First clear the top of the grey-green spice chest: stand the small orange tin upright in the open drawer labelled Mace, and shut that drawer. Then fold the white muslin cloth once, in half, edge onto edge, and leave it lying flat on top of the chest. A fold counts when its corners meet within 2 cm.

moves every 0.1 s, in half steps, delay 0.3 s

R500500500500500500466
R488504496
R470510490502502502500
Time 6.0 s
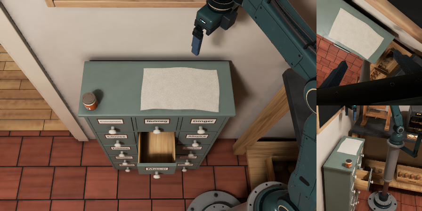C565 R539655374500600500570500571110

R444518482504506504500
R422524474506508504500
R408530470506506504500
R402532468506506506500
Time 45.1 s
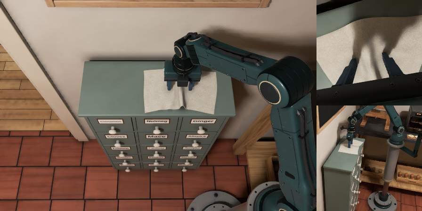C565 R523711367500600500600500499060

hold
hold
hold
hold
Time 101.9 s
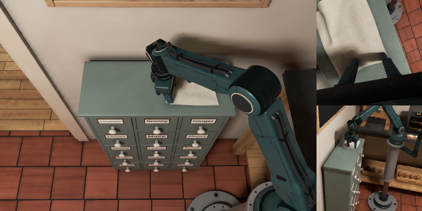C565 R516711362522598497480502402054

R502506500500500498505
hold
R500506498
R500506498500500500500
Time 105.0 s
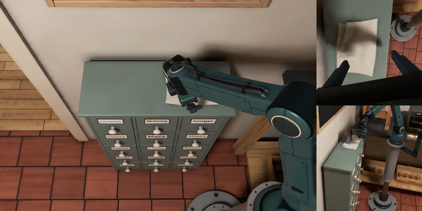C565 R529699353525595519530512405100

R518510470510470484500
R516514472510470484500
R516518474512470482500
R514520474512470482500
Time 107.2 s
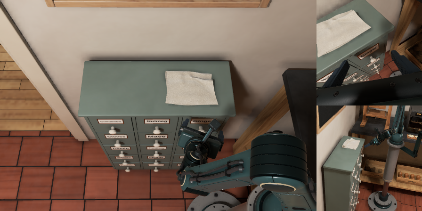C565 R541710331527568568593500463100

R490434472
R494454480
R496476490
hold
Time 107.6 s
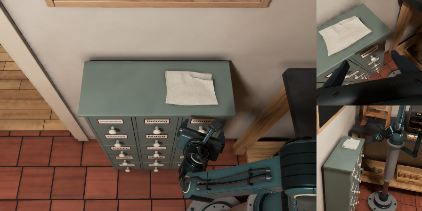C565 R539701327527568568593500463100

hold
hold
hold
hold
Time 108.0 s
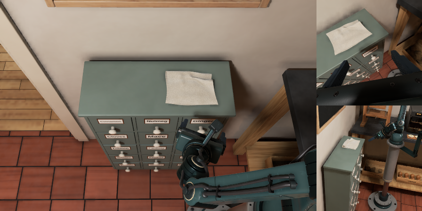C565 R538693323527568568593500463100

hold
hold
hold
hold
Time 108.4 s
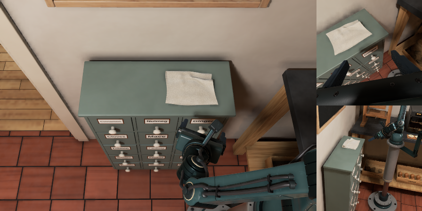C565 R538693324527568568593500463100

hold
hold
hold
hold
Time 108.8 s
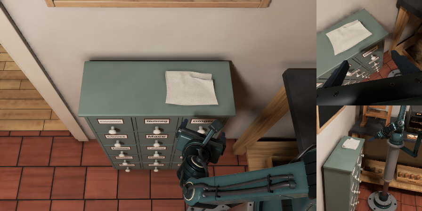C565 R538693324527568568593500463100

done
